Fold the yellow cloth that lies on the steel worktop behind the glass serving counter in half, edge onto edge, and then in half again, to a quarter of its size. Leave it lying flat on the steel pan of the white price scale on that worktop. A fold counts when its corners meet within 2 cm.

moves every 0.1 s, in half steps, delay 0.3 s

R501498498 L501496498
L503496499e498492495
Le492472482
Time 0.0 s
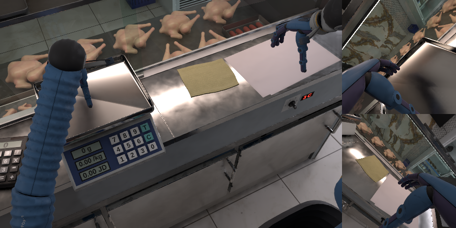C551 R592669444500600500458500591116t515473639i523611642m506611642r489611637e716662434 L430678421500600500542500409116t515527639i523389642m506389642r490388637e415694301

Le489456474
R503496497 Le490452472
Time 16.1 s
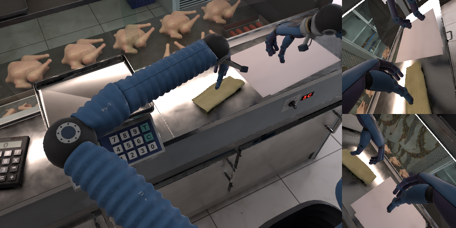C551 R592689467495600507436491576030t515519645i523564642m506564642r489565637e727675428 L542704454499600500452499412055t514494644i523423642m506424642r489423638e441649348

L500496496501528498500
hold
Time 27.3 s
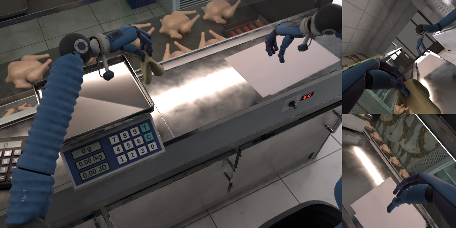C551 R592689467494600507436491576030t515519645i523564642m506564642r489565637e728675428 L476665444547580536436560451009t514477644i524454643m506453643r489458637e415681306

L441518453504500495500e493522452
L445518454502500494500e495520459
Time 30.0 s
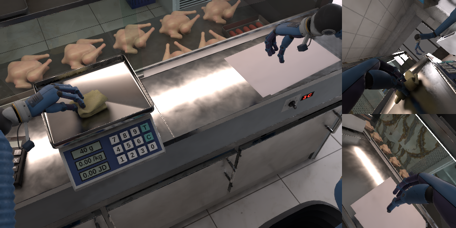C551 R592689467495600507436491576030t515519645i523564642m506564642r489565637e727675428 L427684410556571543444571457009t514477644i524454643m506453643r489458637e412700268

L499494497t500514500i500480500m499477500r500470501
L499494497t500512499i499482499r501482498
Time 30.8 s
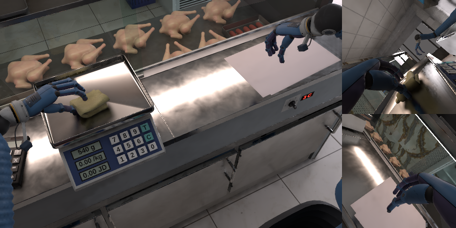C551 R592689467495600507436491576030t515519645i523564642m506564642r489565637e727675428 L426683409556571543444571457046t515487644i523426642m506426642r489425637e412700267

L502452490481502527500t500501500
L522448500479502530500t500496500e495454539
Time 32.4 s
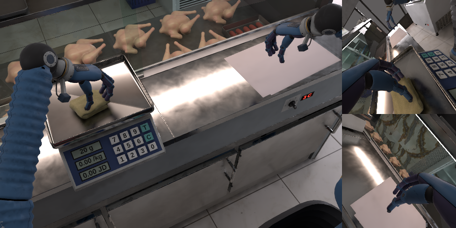C551 R592689467495600507436491576030t515519645i523564642m506564642r489565637e727675428 L440683411500600500420500440049t515490644i523426642m506426642r489426638e412682290

hold
L501498498t500502499
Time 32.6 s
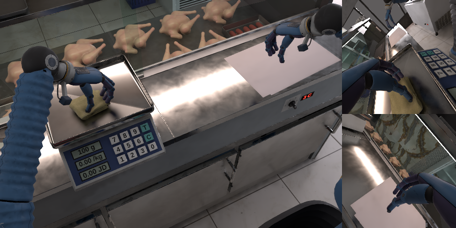C551 R592689467495600507436491576030t515519645i523564642m506564642r489565637e728675428 L440684411500600500420500440048t515490644i523426642m506426642r489426638e412682290

hold
Lt500502500
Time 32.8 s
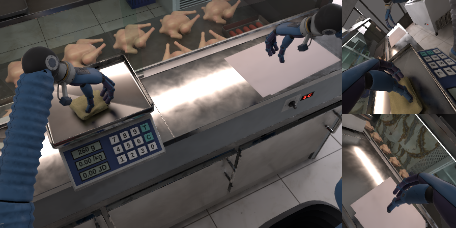C551 R592689467495600507436491576030t515519645i523564642m506564642r489565637e727675428 L441684411500600500420500440049t515490644i523426642m506426642r489426638e412682289

L501488498500500500500
L501470498
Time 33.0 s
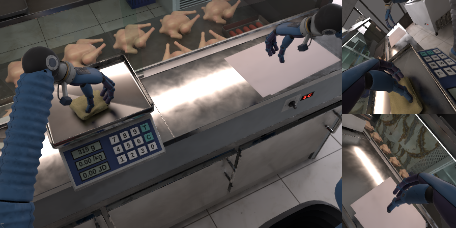C551 R592689467495600507436491576030t515519645i523564642m506564642r489565637e727675428 L441684411500600500420500440050t515491644i523426642m506426642r489426638e412682289

L500442496e502478516
L496412488501498498500e502466516
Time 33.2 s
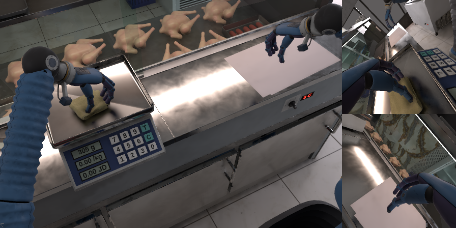C551 R592689467495600507436491576030t515519645i523564642m506564642r489565637e727675428 L440684411500600500420500440049t515490644i523426642m506426642r489426638e412682289

L485404468504494495500t500497500i500501500m500501500r500503500e499466493
L467418442507488492500t500494501i500503500r500505500
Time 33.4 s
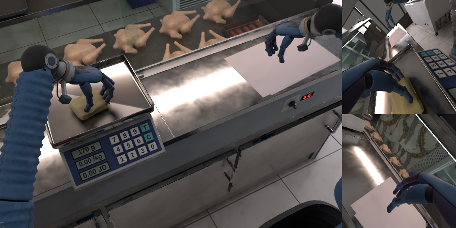C551 R592689467495600507436491576030t515519645i523564642m506564642r489565637e727675428 L440682411500600500420500440051t515492644i523426642m506426642r489426638e412681290

L451440418511484489500t500499500i500501500r501500500
L443456406512482486500i500499500m500499500r500497500
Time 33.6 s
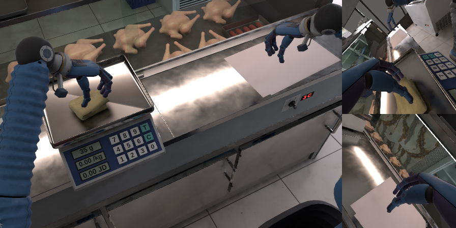C551 R592689467495600507436491576030t515519645i523564642m506564642r489565637e727675428 L440674410501600500420501439051t515493644i523426642m506426642r489426638e412677291

R499496497 L446470414512484487500m500499500
L460480432508488490500
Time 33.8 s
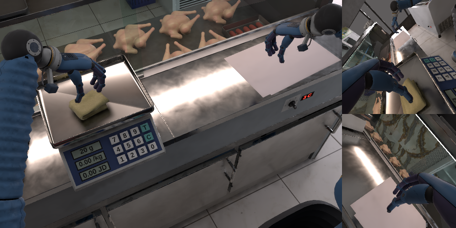C551 R592689467494600507436491576030t515519645i523564642m506564642r489565637e727675428 L437665405503600503423504436048t515490644i523427642m506427642r489428638e411675286

L478486459505492493500
R504500501 L492492482
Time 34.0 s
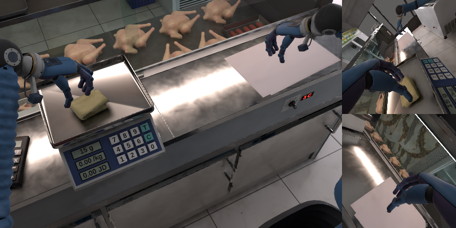C551 R592689467495600507436491576030t515519645i523564642m506564642r489565637e728675428 L431660396508599508428511432048t515490644i523428642m506427642r490427638e410675276

hold
hold
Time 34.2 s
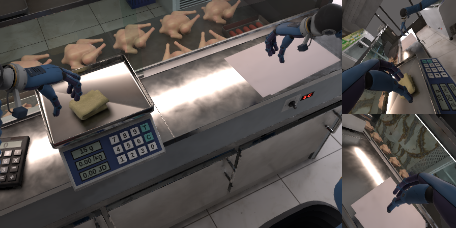C551 R592689466495600507436491576030t515519645i523564642m506564642r489565637e727675428 L426658389511599512431516429049t515491644i523427642m506426642r489425638e410676267

hold
hold
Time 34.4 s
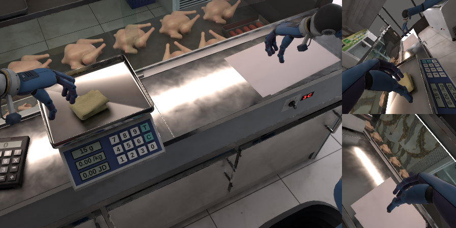C551 R592689467495600507436491576030t515519645i523564642m506564642r489565637e727675428 L425658387512598513433518428050t515491644i523427642m506426642r489425638e410676264

L503496499
R503496499
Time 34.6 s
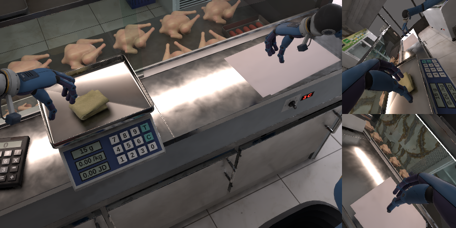C551 R592689467495600507436491576030t515519645i523564642m506564642r489565637e727675428 L425658386512598513433518428050t515491644i523427642m506426642r489425638e410676264

hold
hold
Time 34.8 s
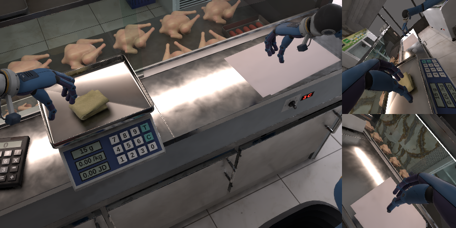C551 R592689467495600507436491576030t515519645i523564642m506564642r489565637e727675428 L425658386512598513433518428050t515491644i523427642m506426642r489425638e410676264

hold
hold
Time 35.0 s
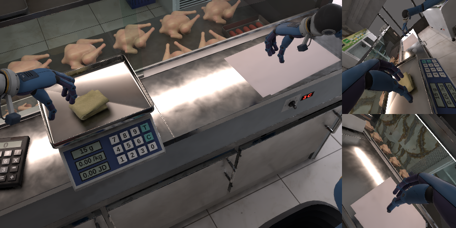C551 R592689467495600507436491576030t515519645i523564642m506564642r489565637e727675428 L425658386512598513433518428050t515491644i523427642m506426642r489425638e410676264

hold
hold
R503498499
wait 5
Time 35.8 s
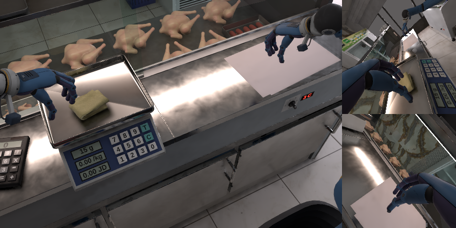C551 R592689467495600507436491576030t515519645i523564642m506564642r489565637e727675428 L425658386512598513433517428050t515491644i523427642m506426642r489425638e410676264

done
